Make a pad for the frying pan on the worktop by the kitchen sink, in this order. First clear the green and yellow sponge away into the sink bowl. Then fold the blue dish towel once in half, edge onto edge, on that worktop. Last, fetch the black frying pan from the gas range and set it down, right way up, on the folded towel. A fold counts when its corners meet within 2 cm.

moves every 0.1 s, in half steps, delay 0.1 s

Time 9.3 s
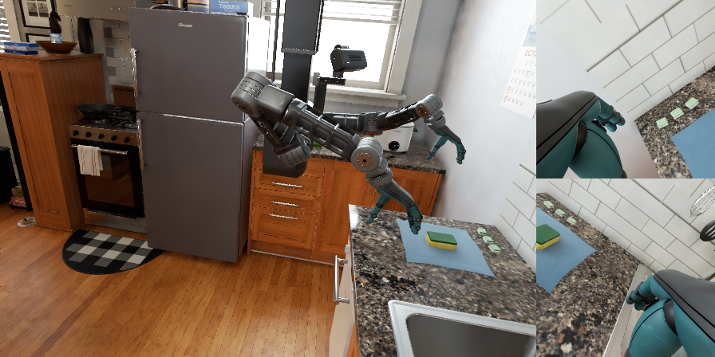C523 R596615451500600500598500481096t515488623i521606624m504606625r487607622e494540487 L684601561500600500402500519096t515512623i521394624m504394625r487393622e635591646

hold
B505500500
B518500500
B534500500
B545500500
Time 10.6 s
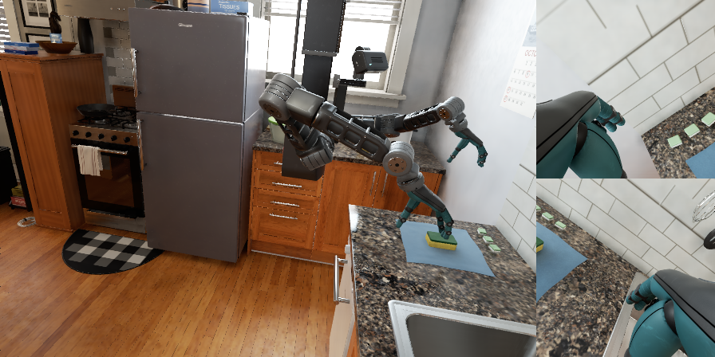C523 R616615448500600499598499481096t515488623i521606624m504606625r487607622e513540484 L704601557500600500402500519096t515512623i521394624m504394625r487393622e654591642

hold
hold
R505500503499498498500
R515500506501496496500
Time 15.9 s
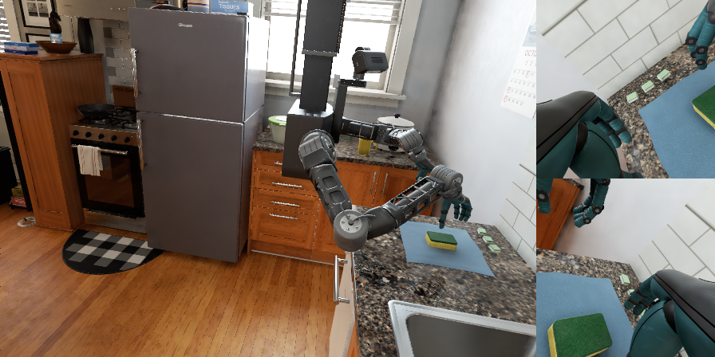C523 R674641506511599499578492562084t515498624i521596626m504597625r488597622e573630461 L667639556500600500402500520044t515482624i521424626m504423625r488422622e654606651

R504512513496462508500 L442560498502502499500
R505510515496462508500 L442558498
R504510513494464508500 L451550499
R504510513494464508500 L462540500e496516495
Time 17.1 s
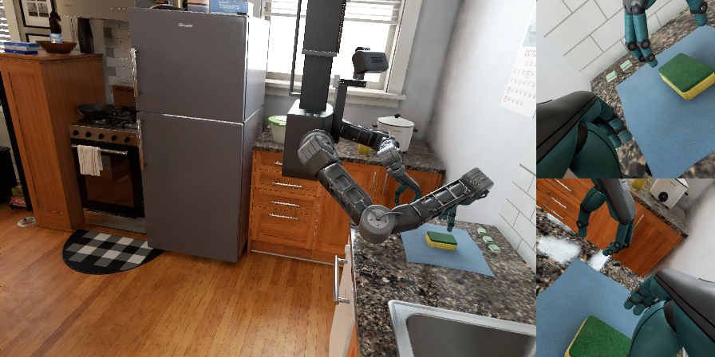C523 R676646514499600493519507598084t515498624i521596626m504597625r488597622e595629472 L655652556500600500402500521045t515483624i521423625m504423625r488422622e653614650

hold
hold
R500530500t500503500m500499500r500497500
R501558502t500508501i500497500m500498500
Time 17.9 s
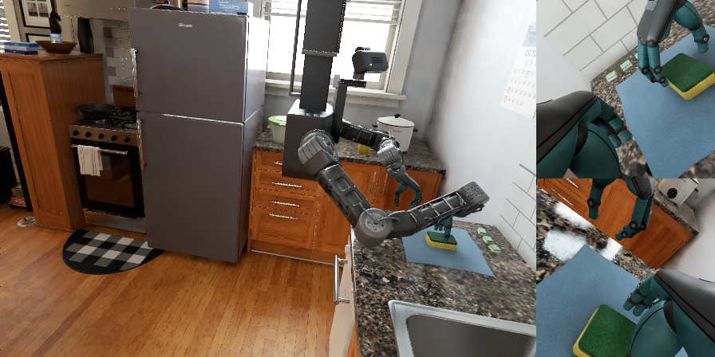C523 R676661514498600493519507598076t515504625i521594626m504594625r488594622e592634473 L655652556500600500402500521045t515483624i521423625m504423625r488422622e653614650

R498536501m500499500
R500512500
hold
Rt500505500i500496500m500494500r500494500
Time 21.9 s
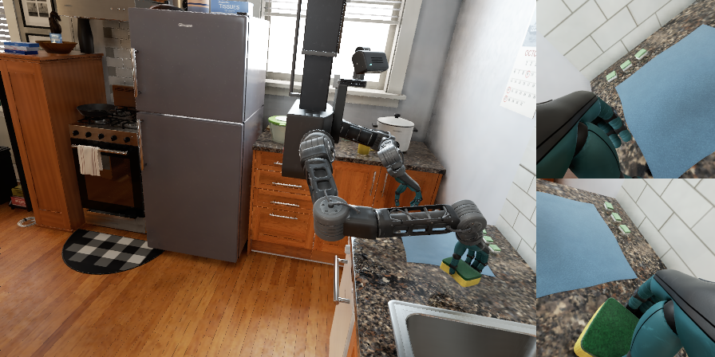C523 R657652448492600498593508535049t516511625i521575626m504574626r487571622e552613452 L655652556500600500402500521045t515483624i521423625m504423625r488422622e653614650

R477502411498538501500
R477502411498538501500
R477500411498540501500
R477502411500540500500e482460496
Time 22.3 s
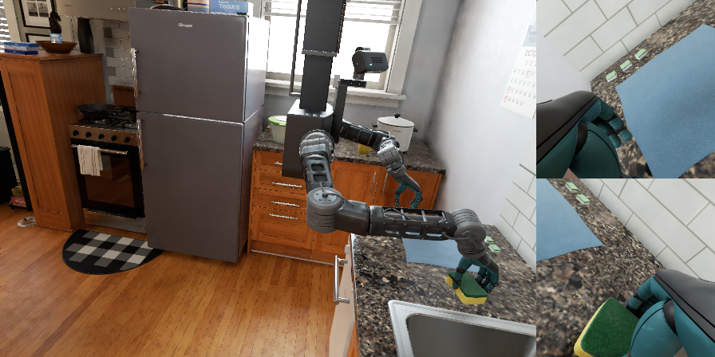C523 R652652428491600500600509504049t516511625i521575626m504574626r487571622e547606451 L655652556500600500402500521045t515483624i521423625m504423625r488422622e653614650

R476502409500540500500e489470497
R476502409498540501500
R477504413498540501500
R477512419498540501500
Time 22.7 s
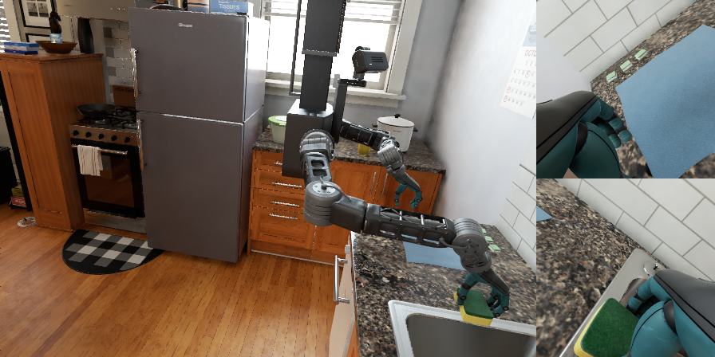C523 R647653412491600502597509480049t516511625i521575626m504574626r487571622e545603450 L655652556500600500402500521045t515483624i521423625m504423625r488422622e653614650

R479520425500540500500
R482534432500536500500
R483554436498528501500
R485576444498520501500
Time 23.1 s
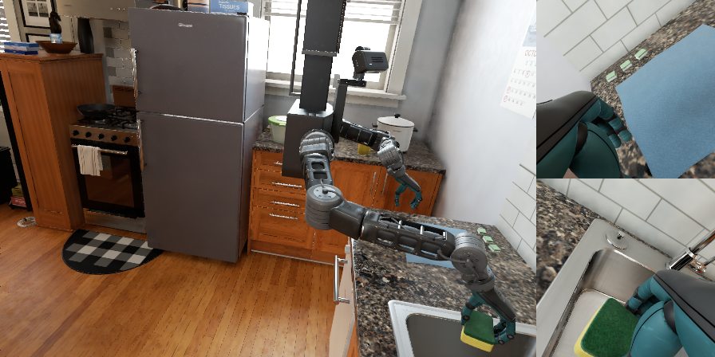C523 R643662396492600504589509454049t516511625i521575626m504574626r487571622e547607451 L655652556500600500402500521045t515483624i521423625m504423625r488422622e653614650

R488596458498514501500
R492608471497510499500
R495614478497506499500
R494616483500506500500
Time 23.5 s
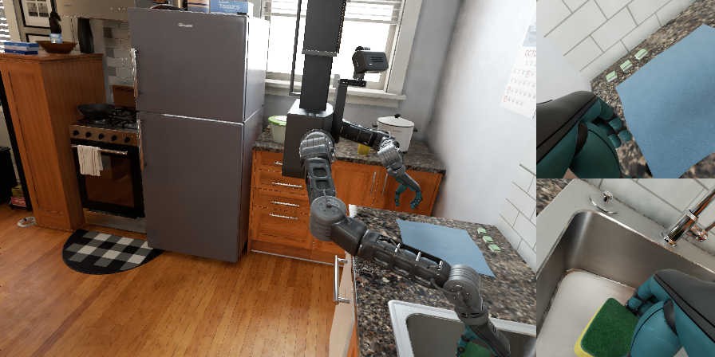C523 R641684390493600504586509449049t516511625i521575626m504574626r487571622e552619454 L655652556500600500402500521045t515483624i521423625m504423625r488422622e653614650

R497612484500506500500
R498602488498506501500
R497580492498504501500
R498560494
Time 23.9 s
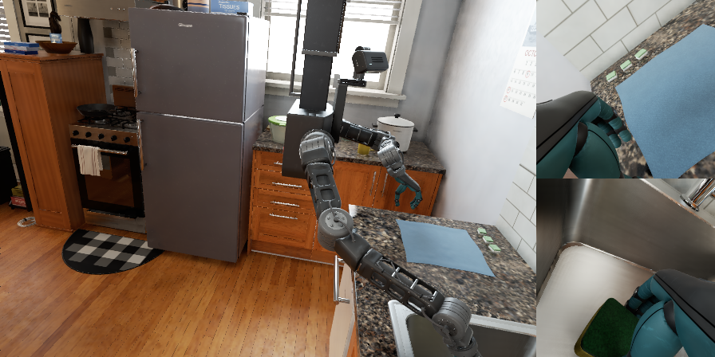C523 R641701388492600505584509446049t516511625i521575626m504574626r487571622e561629458 L655652556500600500402500521045t515483624i521423625m504423625r488422622e653614650

R498546494
R501536497
R500520500
hold
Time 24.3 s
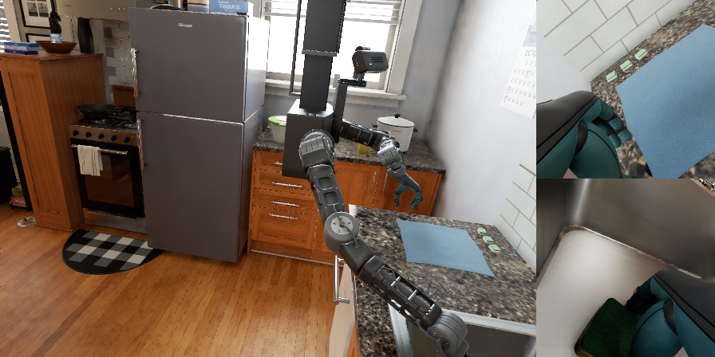C523 R641709388492600505584509446049t516511625i521575626m504574626r487571622e565632461 L655652556500600500402500521045t515483624i521423625m504423625r488422622e653614650

hold
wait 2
Rt499506500
Rt499503500i500502500m500502500r500502500
Rt499498500i500508500m500509500r500511500
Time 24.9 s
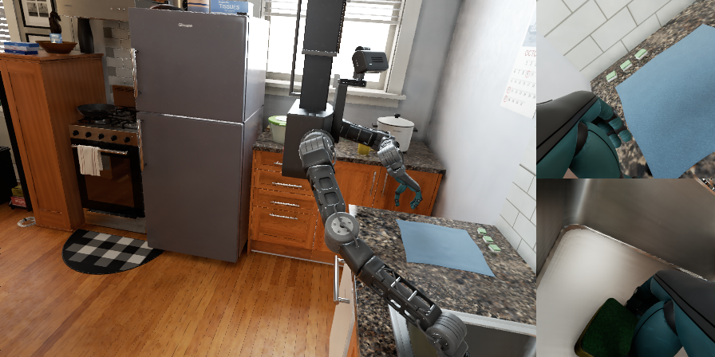C523 R640709388492600504584509446049t516510625i521575626m504574626r487571622e565632461 L655652556500600500402500521045t515483624i521423625m504423625r488422622e653614650

Rt499495500i500513500m500514500r500517499
Rt499495499i500511499m500512499r501514499
Rt499496499r501510499
R500496500t500498500m500502500r500504500
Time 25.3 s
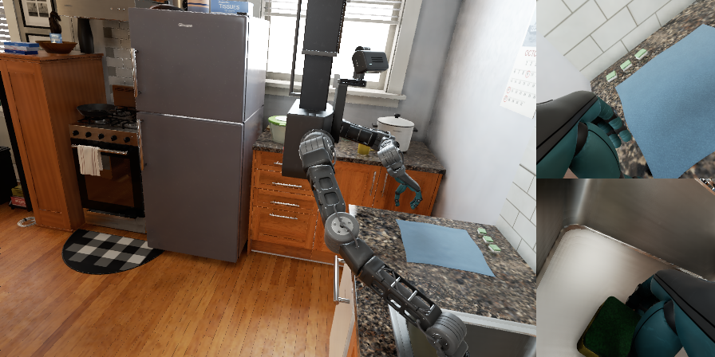C523 R640709388492600504584509446068t515505624i521588626m504589625r488588622e565632461 L655652556500600500402500521045t515483624i521423625m504423625r488422622e653614650

R500468500r500501500
R500434500t500507500i500494500m500495500r500495500
R499404498t500512500i500487500m500488500r500488500
R500392500t500511500m500488500r500488500e457446472
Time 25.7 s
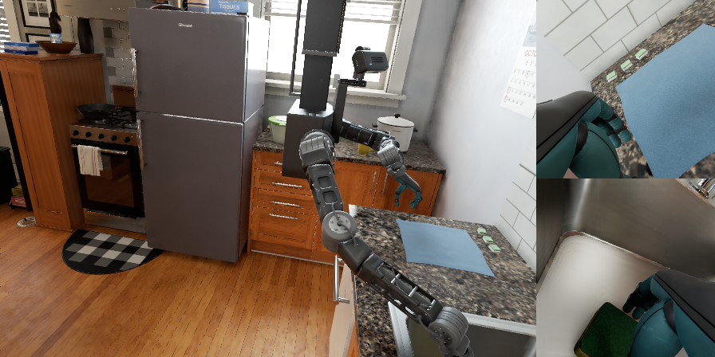C523 R640700388492600504584509446064t515508624i521586625m504587625r488588622e559627457 L655652556500600500402500521045t515483624i521423625m504423625r488422622e653614650

R503388501t500503500i500498500m500499500r500493500
R501388502t500501500i500498500m500497500r500497500
R501388504t500501500m500498500
R500388506t500506500i500495500m500496500
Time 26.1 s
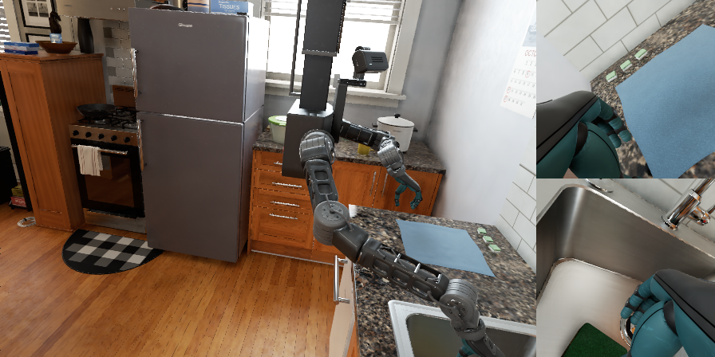C523 R641677388492600504584508446049t515514625i521578625m504579625r488578622e552616453 L655652556500600500402500521045t515483624i521423625m504423625r488422622e653614650

R499394523t500501500i500499500m500499500
R499400542502498499500t500501500
R500424570499492498500t500499500
R501450590499488498500e455346498
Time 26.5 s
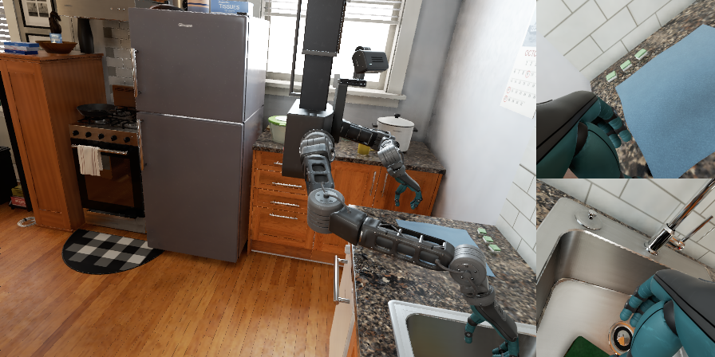C523 R641656394493600504584508446045t515517625i521576625m504577625r488577622e544600450 L655652556500600500402500521045t515483624i521423625m504423625r488422622e653614650

R500476608501486497500
R494492609503488497500
R494504614501486497500
R494504616501486497500
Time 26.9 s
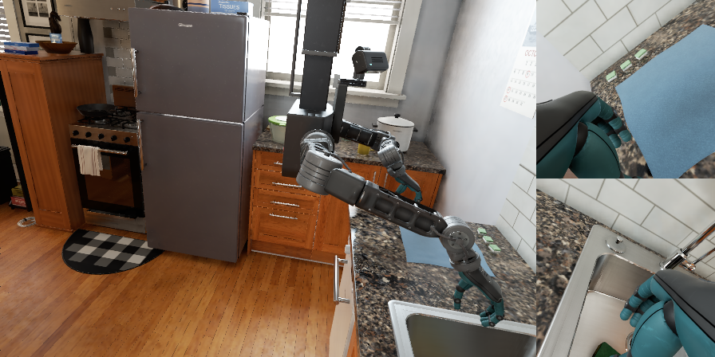C523 R640651418494600502589506456045t515517625i521577625m504577625r488577622e539575453 L655652556500600500402500521045t515483624i521423625m504423625r488422622e653614650

R496502613501488496500
R497500613501488496500
R498502614501486497500
R498502614499486498500
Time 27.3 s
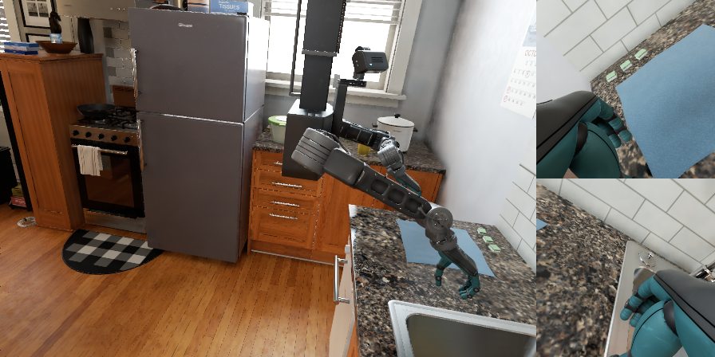C523 R640652441497600501593503464045t515517625i521577625m504577625r488577622e536565456 L655652556500600500402500521045t515483624i521423625m504423625r488422622e653614650

R497502613499488498500e501480508
R497500613499488498500
R497502613501486497500
R499502612501486497500
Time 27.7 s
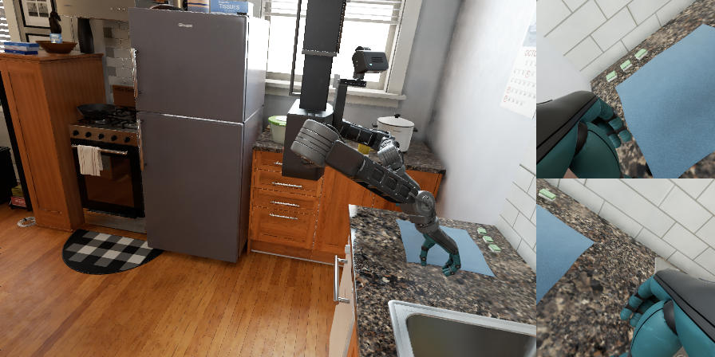C523 R639652461498600500596502471045t515517625i521577625m504577625r488577622e536563457 L655652556500600500402500521045t515483624i521423625m504423625r488422622e653614650

R498502602499488498500
R497500587499490498500
R497500556
R499500523
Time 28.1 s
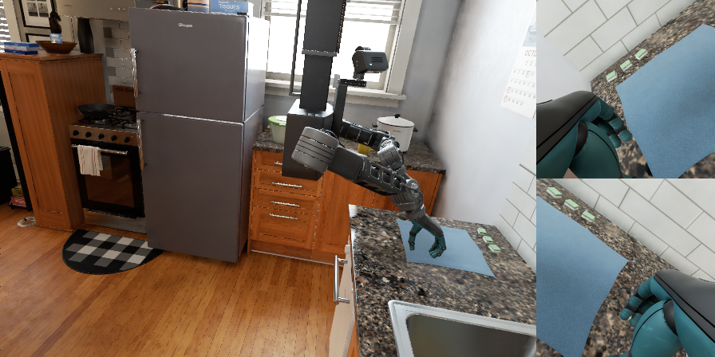C523 R639652480500600500598500479045t515517625i521577625m504577625r488577622e537568455 L655652556500600500402500521045t515483624i521423625m504423625r488422622e653614650

hold
hold
R504520520 L496522480
R509542541500498500500 L493544460
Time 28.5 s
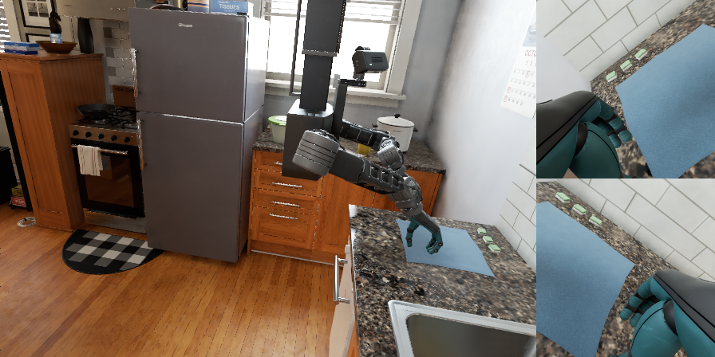C523 R639652482500600500598500479045t515517625i521577625m504577625r488577622e538571454 L655652556500600500402500520045t515483624i521423625m504423625r488422622e653614649

R511556553 L489558449
R511554547 L490556451
R508546535 L493548466
R504536520 L496538480
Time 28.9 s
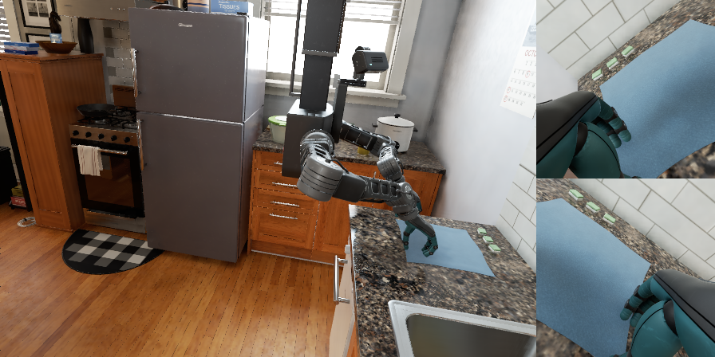C523 R642664492500600500598500480045t515517625i521577625m504577625r488577622e542592450 L653664546500600501402500521045t515483624i521423625m504423625r488422622e650619640

R503530508 L500530494
R501526502 L499526496
R500516500 L500518500
Le500500500
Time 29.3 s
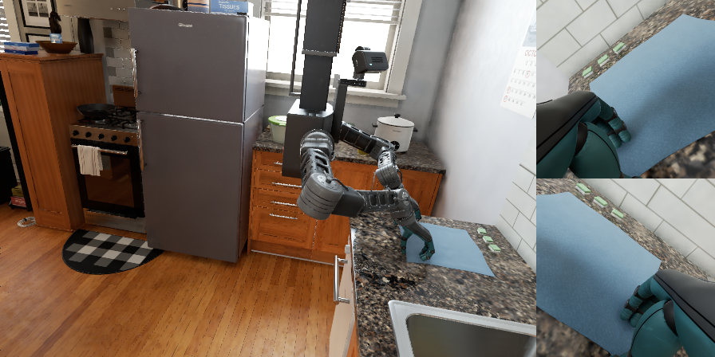C523 R643668493500600500598500480044t515516625i521576625m504575625r488577622e543598450 L653667544501600500402501520045t514484624i520425625m504423625r488422622e649621639

R494512502
Rt500501500i500502501m501503501 Li501498501
Lt501498501i501497501m500499501
R494508502t500502500m501504501 L495512504
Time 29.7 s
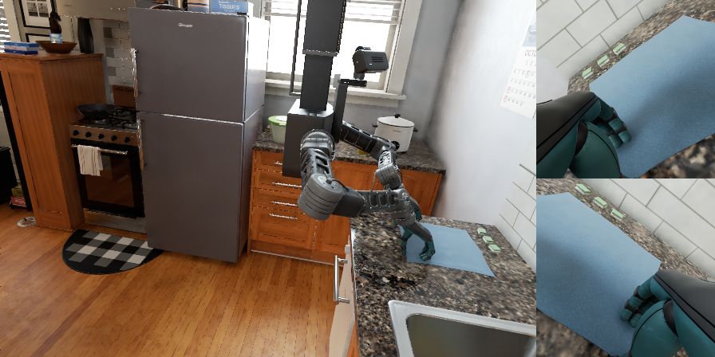C523 R643668493501600499598499480045t515516625i521575625m504575625r488577622e543598450 L653667544501600499402501520045t514485624i520425625m504424625r488422622e650620639

R494506500t500506500i501496500m500497501r500495500 L497508503t501494500i501503501m500504501r500505500
Ri500495500 L497508503t501494500i500504500m500505500
R496506501t500505500m500495500r500495500 Lt501494500i500505500m500505500r500505500
Rt500505500i500495500m500495500r500495500 Lt500495500i500506500m500505500r500505500
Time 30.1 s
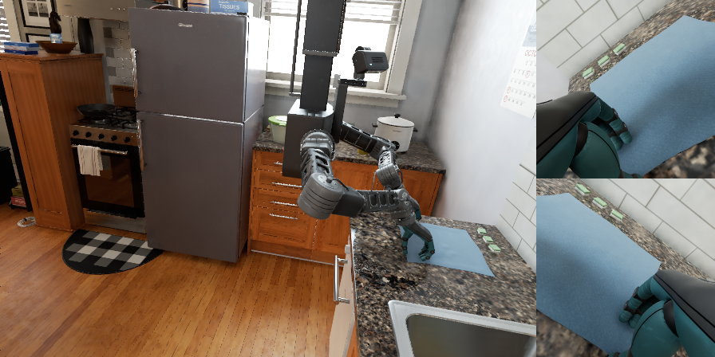C523 R643667493501600499598499480036t515521625i521572625m504573625r488572622e543597450 L653667544501600500402501520037t515479625i521427626m504428625r488427622e650620639

Ri500495500m500495500r500495500 Lt500495500m500505500r500505500
Rt500505500i500495500m500496500r500495500 Lt500495500i500506500m500505500r500505500
Rt500505500i500494500m500495500r500495500 Lt500494500i500507500m500505500r500505500
Rt500505500i500494500m500495500r500495500 L495508504t500494500i500507500m500505500r500505500
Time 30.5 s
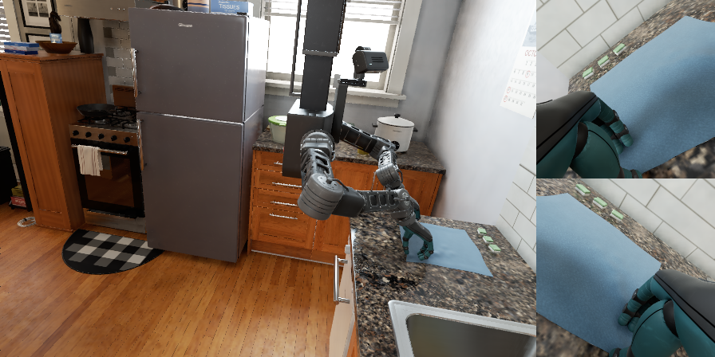C523 R643667493500600500598499480026t515526625i521567626m504567625r488566622e543598450 L653667544501600499402501520026t515474625i521432626m504434625r488433622e650620639

Rt500506500i500494500m500496500r500495500 Lt500494500i500507500m500505500r500505500
Rt500505500i500494500m500495500r500495500 Lt500494500i500508500m500505500r500505500
Rt500506499i500493499m500496500r500495500 Lt500494500i500508500m500505500r500505500
Rt500506499i500493499m500495500r500495500 Lt500494500i500509499m500505500r500505500
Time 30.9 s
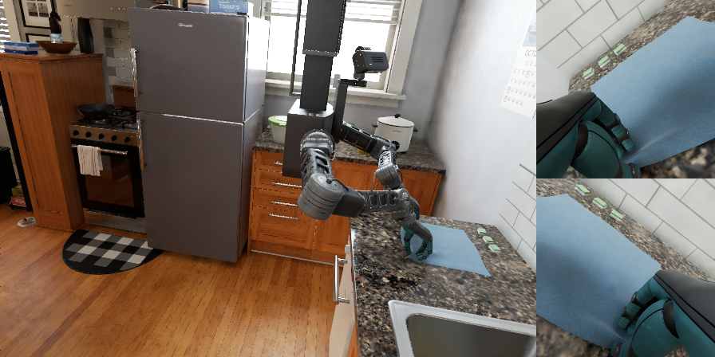C523 R643667493501600500598499480013t515532625i521560626m504561625r488560622e543598450 L653667544501600499402501520012t515467625i521440627m504440626r488440622e650620639

Rt500505500i500494500m500495500r500495500 Lt500494500i500509499m500506500r500506500
Ri500495500m500496500r500494500 Lt500494500i500508499m500506500r500506500
Rt500503500i500495500m500496500r500494500 Lt500493500i500507499m500506500r500506500
Rt500505500i500494499m500495500r500494500 Lt500491499i500507498m500507499r500506500
